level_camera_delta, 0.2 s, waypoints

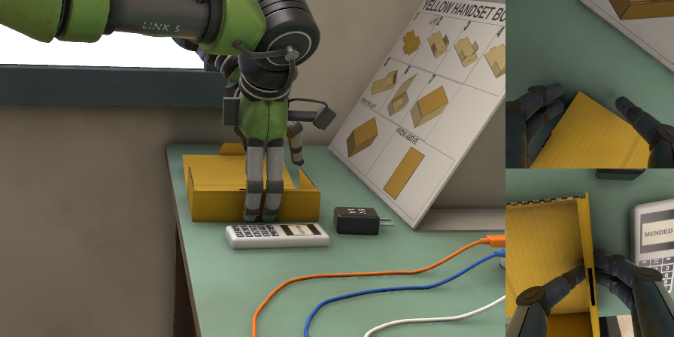R 18 276 882, 0 100 0, 14 0 -99, 4, tips 0 -9 144, 12 11 146, -12 11 146. L 52 266 1131, 40 91 15, 59 -12 -80, 60, tips 0 39 146, 12 -38 147, -12 -38 146. Base. Camera 293, 1 25 97, 100 -4 0

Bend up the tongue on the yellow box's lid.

R500500502500500500502t500498500i500502500m500502500 L500500500500500500501t500500500i500500500m500500501 B499499500
